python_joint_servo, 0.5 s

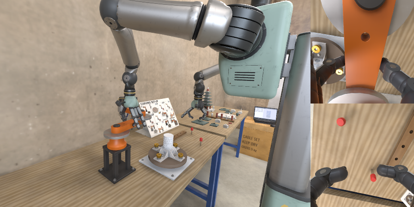R joints 90 66 -115 121 -68 -13 121, 393 -326 182, 0 0 -100, 93 37 0, 39, tips 0 -29 129, 23 102 129, 0 28 131, -23 103 129. L joints 106 30 -126 98 -61 10 -18, 542 193 241, 0 0 -100, 99 10 0, 44, tips 0 32 145, 23 -83 143, 0 -29 147, -23 -83 143. Torso joints 881. Base. Camera -37 695 496, 62 -76 -19, -77 -64 4
right.servo_j([1.565, 1.144, -2.009, 2.113, -1.181, -0.231, 2.117])
right.gripper.move(0.039)
right.move_thumb(0.000, -0.029, 0.129)
right.move_index(0.023, 0.102, 0.129)
right.move_middle(0.000, 0.028, 0.131)
right.move_ring(-0.023, 0.103, 0.129)
left.servo_j([1.845, 0.522, -2.204, 1.703, -1.057, 0.172, -0.320])
left.gripper.move(0.044)
left.move_thumb(0.000, 0.032, 0.145)
left.move_index(0.023, -0.083, 0.143)
left.move_middle(0.000, -0.029, 0.147)
left.move_ring(-0.023, -0.083, 0.143)
torso.move(0.881)
base.move(0.000, 0.000, 0.000)

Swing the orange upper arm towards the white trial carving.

right.move_thumb(0.000, -0.030, 0.129)
right.move_index(0.023, 0.102, 0.130)
left.servo_j([1.845, 0.521, -2.203, 1.702, -1.057, 0.173, -0.317])
left.gripper.move(0.046)
left.move_thumb(0.000, 0.033, 0.145)
left.move_index(0.023, -0.084, 0.144)
left.move_middle(0.000, -0.030, 0.147)
